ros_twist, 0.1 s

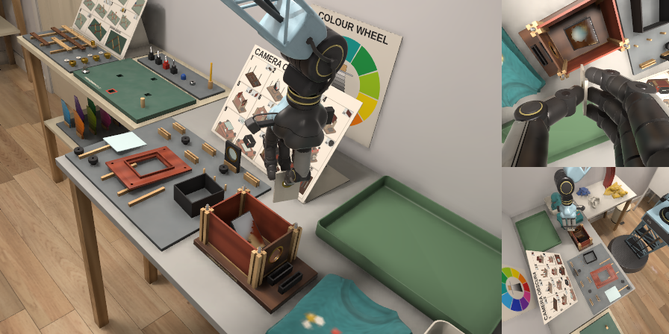R 667 -338 233, 10 8 -99, 49 86 12, 0, tips 0 -12 175, 30 8 178, 0 9 178, -30 9 177. Camera 55 -749 768, 62 52 -59, 69 -72 10

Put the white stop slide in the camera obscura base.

twist: {linear: {x: -0.140, y: -0.209, z: -0.131}, angular: {x: -0.01, y: -0.05, z: 0.97}}
gripper: {position: 0.000}
thumb: {thumb_x: 0.000, thumb_y: 0.000, thumb_z: 0.000}
index: {index_x: 0.000, index_y: 0.000, index_z: 0.000}
middle: {middle_x: 0.000, middle_y: 0.000, middle_z: 0.000}
ring: {ring_x: 0.000, ring_y: 0.000, ring_z: 0.000}
